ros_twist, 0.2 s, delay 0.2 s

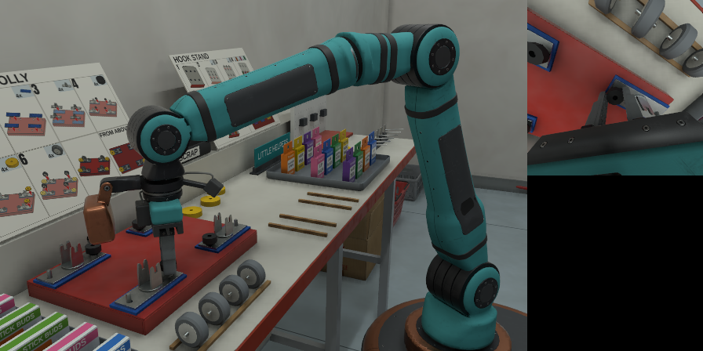R 512 591 60, 0 1 -100, -67 74 0, 28. Base. Camera 38 1196 447, 41 -86 -30, -90 -43 -2

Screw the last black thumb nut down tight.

twist: {linear: {x: 0.000, y: 0.000, z: 0.000}, angular: {x: 0.00, y: 0.00, z: -2.05}}
gripper: {position: 0.017}
cmd_vel: {linear: {x: 0.000, y: 0.000}, angular: {z: 0.00}}
